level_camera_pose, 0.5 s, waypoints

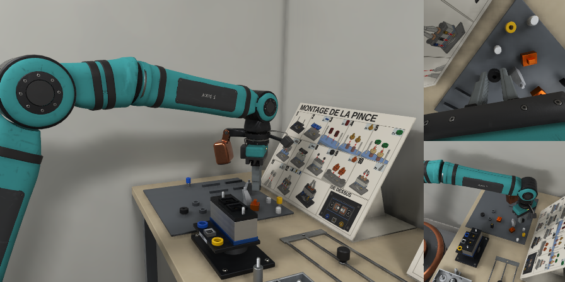R 124 313 933, 0 100 1, -26 0 -96, 22. Camera 364, 0 19 98, 100 1 0
R531578483500600501474500404022

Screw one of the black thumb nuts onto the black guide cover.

R514557444500600501505501400000
